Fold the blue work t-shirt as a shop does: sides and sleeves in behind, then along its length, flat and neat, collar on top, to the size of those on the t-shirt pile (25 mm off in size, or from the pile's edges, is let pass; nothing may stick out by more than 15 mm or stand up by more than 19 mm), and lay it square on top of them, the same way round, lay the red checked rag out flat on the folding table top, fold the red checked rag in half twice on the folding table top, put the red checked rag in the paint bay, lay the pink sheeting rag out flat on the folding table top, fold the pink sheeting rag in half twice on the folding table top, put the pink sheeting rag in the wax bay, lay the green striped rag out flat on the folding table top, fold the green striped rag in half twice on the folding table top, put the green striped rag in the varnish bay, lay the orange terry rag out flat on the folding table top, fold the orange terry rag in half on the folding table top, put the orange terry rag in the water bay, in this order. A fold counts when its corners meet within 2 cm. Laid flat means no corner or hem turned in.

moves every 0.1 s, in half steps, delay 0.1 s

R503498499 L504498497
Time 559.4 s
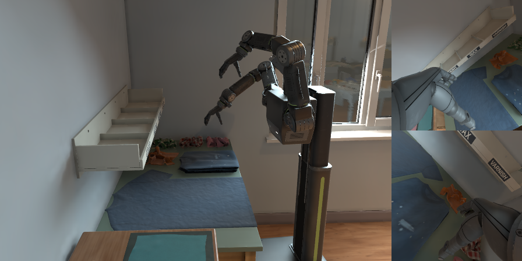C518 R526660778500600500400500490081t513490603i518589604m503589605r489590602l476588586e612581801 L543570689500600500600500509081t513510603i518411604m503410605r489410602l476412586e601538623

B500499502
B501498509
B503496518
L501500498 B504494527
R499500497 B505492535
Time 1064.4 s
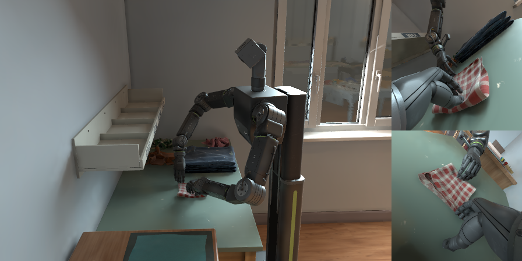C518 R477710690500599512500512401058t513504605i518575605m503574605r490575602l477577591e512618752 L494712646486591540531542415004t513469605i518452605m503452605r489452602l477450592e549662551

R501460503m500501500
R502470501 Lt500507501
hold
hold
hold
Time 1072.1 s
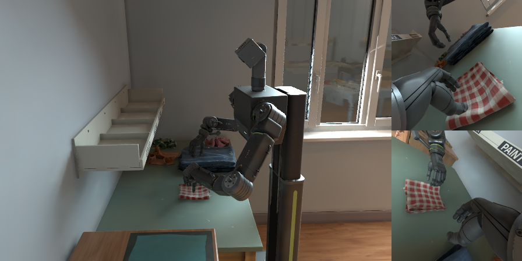C518 R497680700493600494420491441030t512519604i518561605m503561605r490561602l477563592e587653737 L491702642498598520508520402034t513484605i518438605m503438605r489437602l477435592e535653551

R478486523497526507500 L495496496487516499500
R485490517497520505500 L497496496491512500500
R490494513498516504500 L499498497494508499500
R494496508 L499500497496504500500
L501500498
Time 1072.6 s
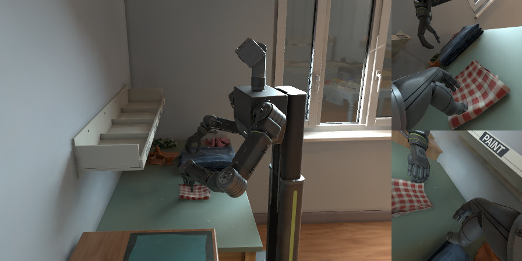C518 R493679703489599493413487453030t512518604i518561605m503561605r490561602l477563592e588656732 L490702641500599514500514401034t513484605i518438605m503438605r489437602l477435592e531651553

hold
hold
L504500497
L503502493
L507506486
L507512481
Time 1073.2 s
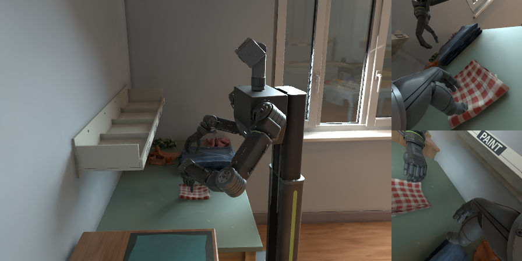C518 R493678704488599493412486454030t512518604i518561605m503561605r490561602l477563592e588656732 L491702640500599513500513401034t513484605i518438605m503438605r489437602l477435592e531651552

L508518477497500501500
L507522475
L506528478
L505532485
L504532491
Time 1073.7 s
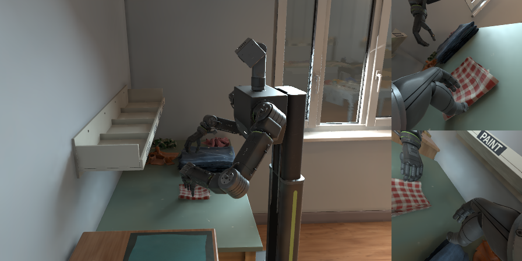C518 R493678704488599493412486454030t512518604i518561605m503561605r490561602l477563592e588656732 L492707636500599512499512401034t513484605i518438605m503438605r489437602l477435592e534652550

L504528495
L503520499
L503514499
L503508499
L503504499
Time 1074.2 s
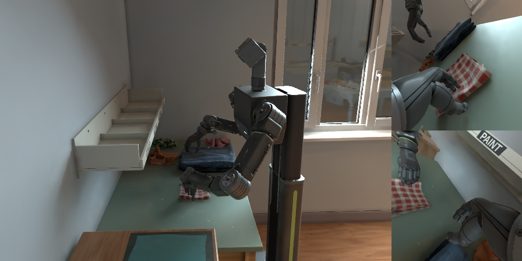C518 R493678704488599493412486454030t512518604i518561605m503561605r490561602l477563592e588656732 L492712636500599512499512401034t513484605i518438605m503438605r489437602l477435592e535653551

hold
hold
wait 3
L501502498
L501504498
L502506501
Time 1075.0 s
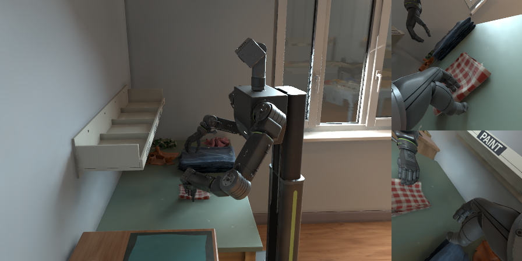C518 R493678704488599493412486454030t512518604i518561605m503561605r490561602l477563592e588656732 L492712636500599512499512401034t513484605i518438605m503438605r489437602l477435592e535653551

L502506501
L502506501
hold
Lt499499500
L503504499
hold
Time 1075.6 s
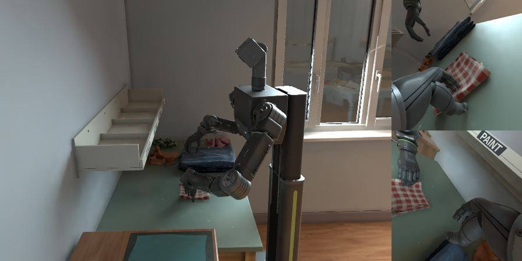C518 R493678704488599493412486454030t512518604i518561605m503561605r490561602l477563592e588656732 L492713636500599512500512401034t513484604i518438605m503438605r489437602l477435592e535654552

Lt499499500
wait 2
L501504503t500495500i500504500m500504500r500506500l500505500
L501502507
L503502512i500504500m500504500r500506500l500505500
L503500517t500495500i500504500m500505500r500506500l500505500
L503500517t500495500i500504500r500506500l500505500
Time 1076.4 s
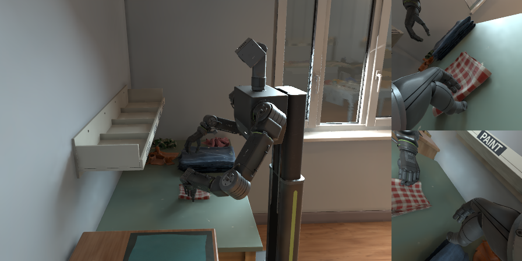C518 R493678704488599493412486454030t512518604i518561605m503561605r490561602l477563592e588656732 L492713637500599512500512401025t513480605i518443605m503443605r489445602l477442592e535654553

L503500517t500495500i500504500m500504500r500506500l500505500
L502498514t500495500i500504500m500505500r500506500l500505500
L503500508t500495500i500504500r500506500l500506500
Lt500495500i500505500m500505500r500506500l500506500
L502502501t500495500i500505500m500505500r500506500l501506500
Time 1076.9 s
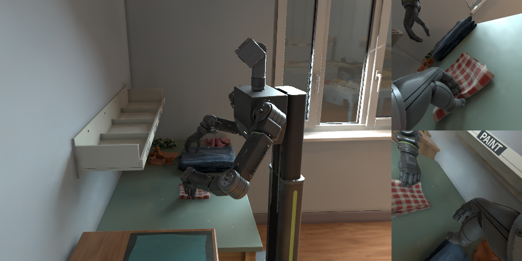C518 R493678704488599493412486454030t512518604i518561605m503561605r490561602l477563592e588656732 L492713640500599512500512401013t513475605i518449605m503449605r489454603l476450592e534655554

Lt500494500i500505500m500505500r500506499l501506500
L502504501t500494500i500505500m500505500r500506499l500506500
Lt500493499i500506500m500505500l500506500
L502504501t500491499i500507499m500505500l500505500
Lt500490499i500508498m500505500
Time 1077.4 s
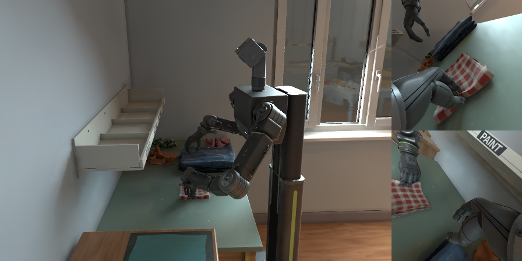C518 R493678703488599493412486454030t512518604i518561605m503561605r490561602l477563592e588656732 L492713640500599512500512401004t513471606i518454606m503456605r489461602l476459592e534655554

Lt500492499i500507498m500506500
Lt500496498i500506498
Lt500493498i499504499m501502499
Lt500485496i499505498m501503498
Lt501480494i498506497m501503497
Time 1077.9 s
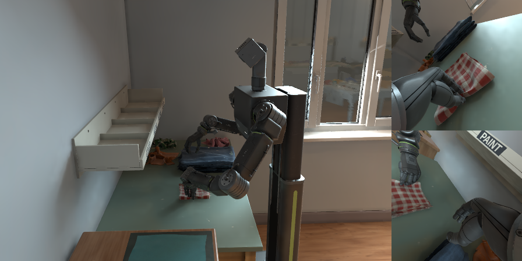C518 R493678704488599493412486454030t512518604i518561605m503561605r490561602l477563592e588656732 L492713640500599512499512401001t513472606i518457606m503460606r489461602l477460592e534655554

Lt501477493i499508497m500504498
hold
hold
hold
L502498501503500499500m501506497
L502490501507500499500
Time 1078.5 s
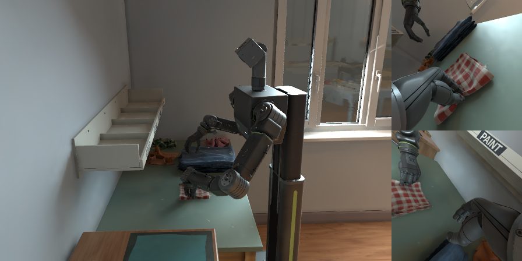C518 R493678704488599493412486454030t512518604i518561605m503561605r490561602l477563592e588656732 L492713640500599512500512401000t513469606i518456606m503459606r489461602l477460592e534655554

L501478498513500500500
L501466498518500500500
L501454498524500500500
L502446501527498499500
L500442504529494500500
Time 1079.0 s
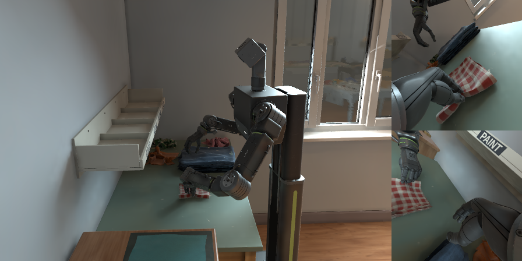C518 R493678704488599493412486454030t512518604i518561605m503561605r490561602l477563592e588656732 L492705640500597525500525403000t513468606i518456606m503458606r489461602l477460592e536654551

L500442509529492500500
L501442512530490501500
L500442513529488500500
L502444514526486501500
L501442516526486501500
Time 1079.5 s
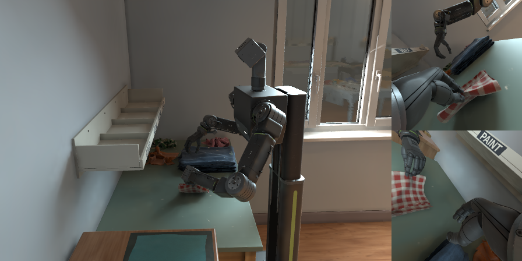C518 R493678704488599493412486454030t512518604i518561605m503561605r490561602l477563592e588656732 L491694643498591542506542409000t513468606i518456606m503458606r489461602l477460592e541655548

L500444518523486502500
L500444520523484502500
L500444520521482503500
L500444518518480504500
L500444518516478503500i498510496e507498490
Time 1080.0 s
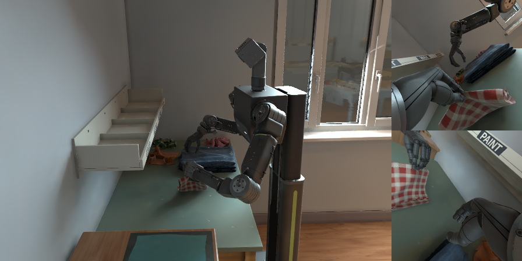C518 R493678704488599493412486454030t512518604i518561605m503561605r490561602l477563592e588656732 L491681647489582556516557419000t513468606i518456606m503458606r489461602l477460592e545657547

L501444516514476504500
L502446514512478503500
L501450512510480502500
L503462508505484503500
L502472505504486502500
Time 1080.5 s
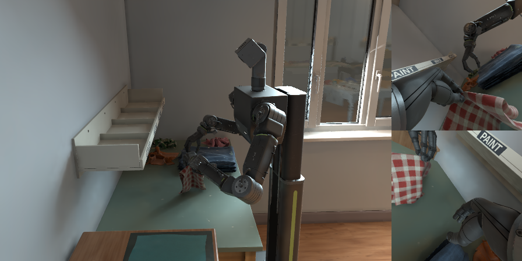C518 R493678704488599493412486454030t512518604i518561605m503561605r490561602l477563592e588657732 L490671650479578560526563427000t512468606i517456606m503458606r489461602l477460592e547657546

hold
hold
hold
hold
hold
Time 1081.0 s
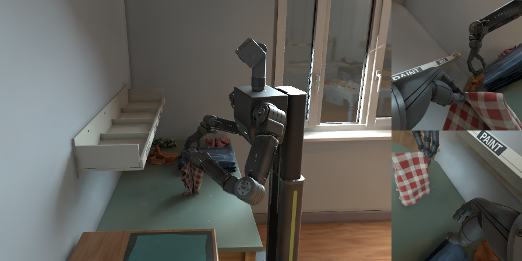C518 R493678704488599493412486454030t512518604i518561605m503561605r490561602l477563592e588657732 L490669650477577559529564428000t512468606i517456606m503458606r489461602l477460592e548659547

hold
hold
hold
hold
hold
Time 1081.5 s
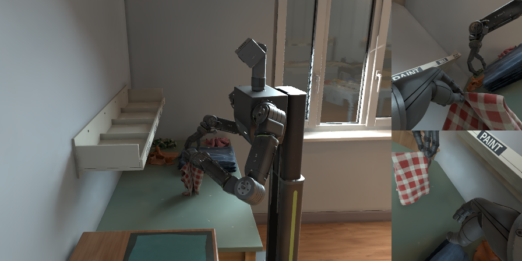C518 R493678704488599493412486454030t512518604i518561605m503561605r490561602l477563592e588657732 L490669650477577559529564428000t512468606i517456606m503458606r489461602l477460592e548659547

hold
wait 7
L500494496502496501500
L499488493502492501500
L496480489502486501500
L493472486502482501500
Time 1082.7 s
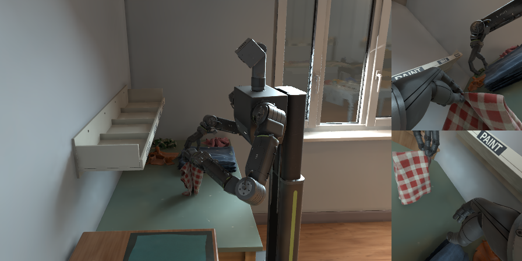C518 R493678704488599493412486454030t512518604i518561605m503561605r490561602l477563592e588657732 L489668650475577559531564430000t512468606i517456606m503458606r489461602l477460592e550660548

L490464480501476503500
L488458474501470503500
L488456470501466503500
L488456470502464501500
L488458468502464501500
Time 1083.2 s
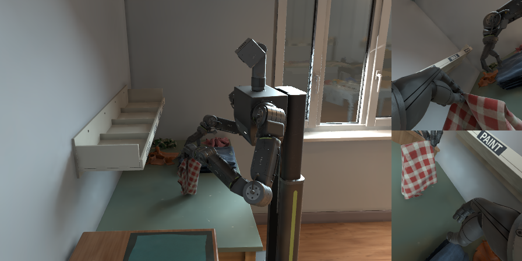C518 R493678704488599493412486454030t512518604i518561605m503561605r490561602l477563592e588657732 L486660644463576553544565438000t512468606i517456606m503458606r489461602l477460592e559665553

L485460466502466501500
L484462464501466503500
L482464463501466503500
L484466464501464503500
L486466465500464500500
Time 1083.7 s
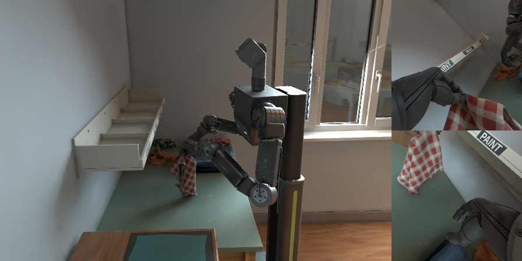C518 R493678704488599493412486454030t512518604i518561605m503561605r490561602l477563592e588657732 L482652637450575543557566451000t512468606i517456606m503458606r489461602l477460592e566671562

L486468465500464500500
L485468462499464502500
L485472460501464503500
L485472460501466503500
L485474460500466500500e502508538
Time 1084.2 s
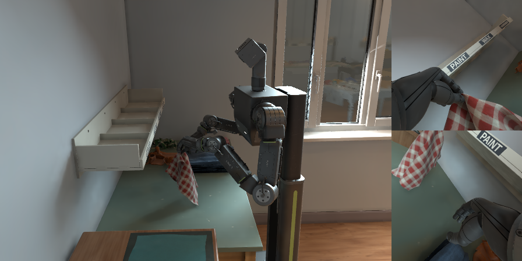C518 R493678704488599493412486454030t512518604i518561605m503561605r490561602l477563592e588657732 L479646628441575530567567467000t513468606i517456606m503458606r489461602l477460592e569674572

L485474460500466500500e489504524
L484476459499466502500e482500509
L483476457499466502500e477498502
L480476453499464502500e471496495
L480476449500464500500e468494494
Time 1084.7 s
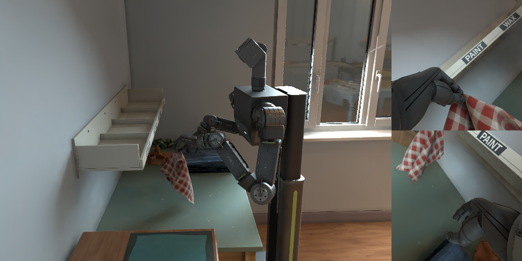C518 R493678704488599493412486454030t512518604i518561605m503561605r490561602l477563592e588657732 L475641618434574513573567486000t513468606i517456606m503458606r489461602l477460592e566674575

L478476448500464500500e468496503
L478476448500466500500
L476478447500466500500
L475480444500466500500
L476482447500468500500
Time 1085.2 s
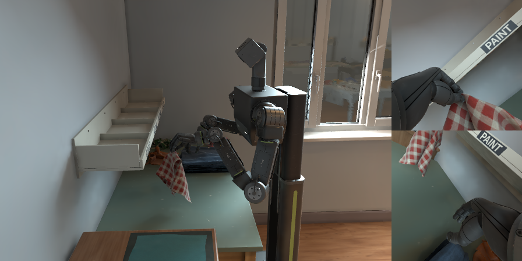C518 R493678704488599493412486454030t512518604i518561605m503561605r490561602l477563592e588656732 L470636606433575497574567504000t513468606i517456606m503458606r489461602l477460592e559673577

L480486453500472500500
L485486462499478502500
L489490473499484502500
L494494484
hold
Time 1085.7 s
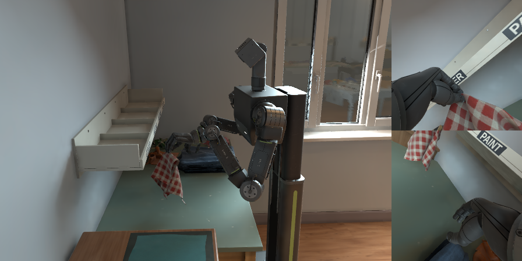C518 R493678704488599493412486454030t512518604i518561605m503561605r490561602l477563592e588656732 L467634600434574489573567513000t513468606i517456606m503458606r489461602l477460592e556673580

L502498496
hold
hold
hold
hold
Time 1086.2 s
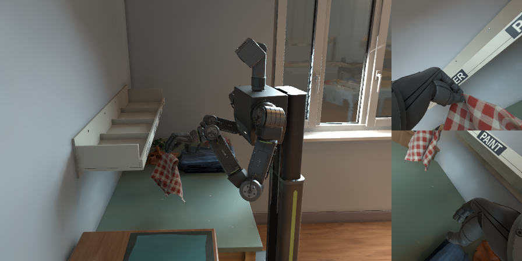C518 R493678704488599493412486454030t512518604i518561605m503561605r490561602l477563592e588656732 L467634600434574488573567514000t513468606i517456606m503458606r489461602l477460592e556673580

R503496499 L503496499
R503488499e501488503 L503488499e496488498
R503474499e501474503 L503474499e498474499
R501458498e500458500 L501460498e498458499
R501446498e499450502 L502446496e496448503
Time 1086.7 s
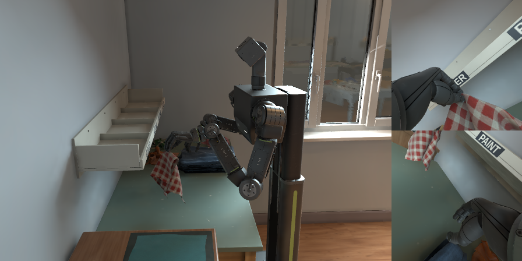C518 R493675704488599493412486454030t512518604i518561605m503561605r490561602l477563592e588653733 L467631600434574488573567514000t513468606i517456606m503458606r489461602l477460592e555670580

R503434499e496446503 L504434497e488444503
R503434499e496446503 L504434497e489444504
R503438499e497446501 L503438499e492444503
R501444498e500446500 L503444499e497446501
R503448499e501446498 L503448499e500446500
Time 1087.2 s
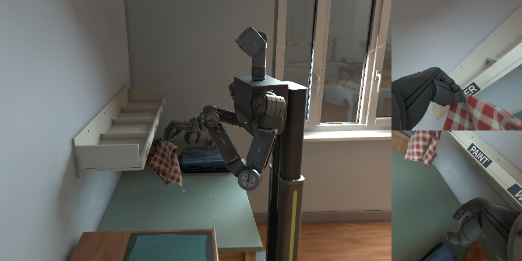C518 R493662704488599493412486454030t512518604i518561605m503561605r490561602l477563592e587642733 L467618600434574488573567514000t513468606i517456606m503458606r489461602l477460592e554659581

R503446499e500446500 L503448499e500446500
R503446499e500446500 L503446499e499446502
R503448499e500446500 L503448499e500446500
R501448498e501448498 L503448499e500446500
R503448499e501448498 L501448498e500446500
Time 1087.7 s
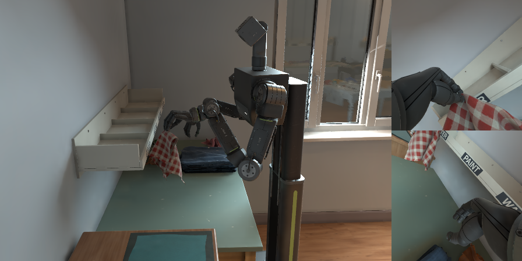C518 R493652704488599493412486454030t512518604i518561605m503561605r490561602l477563592e587631733 L467607600434574488573567514000t513468606i517456606m503458606r489461602l477460592e554648581

R501446498e500448500 L502446496e499446502
R503446499e500446500 L504446497e499446502
R503446499e500446500 L504446497e500446500
R503446499e501446498 L503448499e500446500
R503452499e504446497 L503452499e505448498
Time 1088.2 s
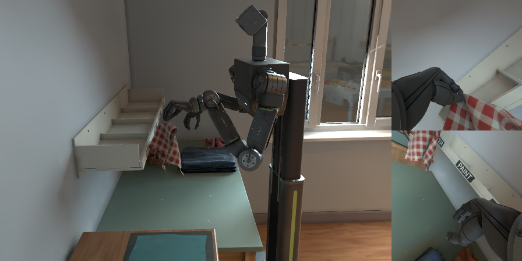C518 R493640704488599493412486454030t512518604i518561605m503561605r490561602l477563592e587620733 L466595600434574488573567514000t513468606i517456606m503458606r489461602l477460592e554637581

R501462498e504450495 L503462499e511452496
hold
hold
hold
R503496499
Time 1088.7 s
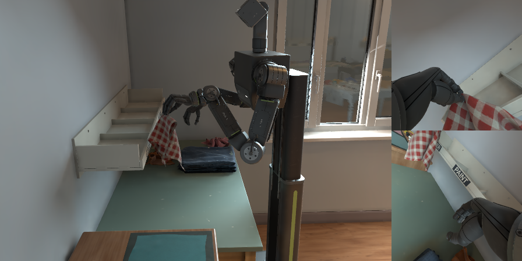C518 R493636704488599493412486454030t512518604i518561605m503561605r490561602l477563592e588614733 L467592600434574488573567514000t513468606i517456606m503458606r489461602l477460592e556631580

hold
hold
hold
hold
hold
B499497498
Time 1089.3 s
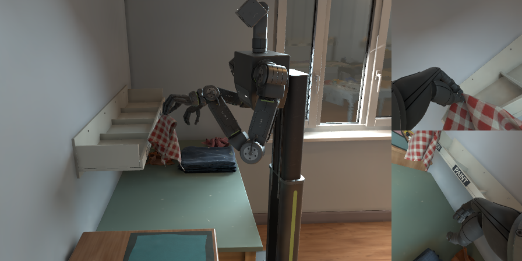C518 R493636704488599493412486454030t512518604i518561605m503561605r490561602l477563592e588614733 L467592600434574488573567514000t513468606i517456606m503458606r489461602l477460592e556631580

B498489492
B495476484
B492463475
L503496517498500499500 B489453469
B488448465
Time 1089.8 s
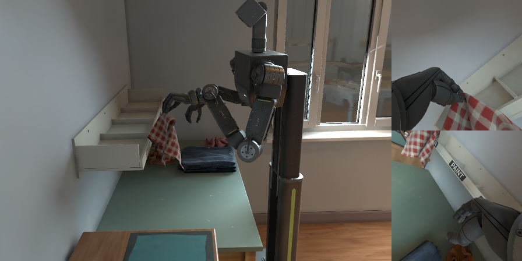C518 R497636719488599494410487458030t512518604i518561605m503561605r490561602l477563592e595614747 L465592616433574493574567510000t513468606i517456606m503458606r489461602l477460592e552631597

B488448465
B489452467
B490459472
B493470480
B496483489
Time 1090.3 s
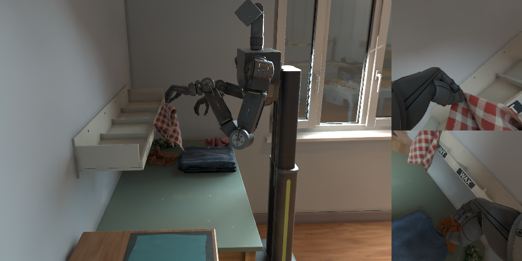C518 R510636758487599495406486470030t512518604i518561605m503561605r490561602l477563592e608614769 L465592660433574500574567500000t513468606i517456606m503458606r489461602l477460592e549631624

hold
hold
hold
hold
hold
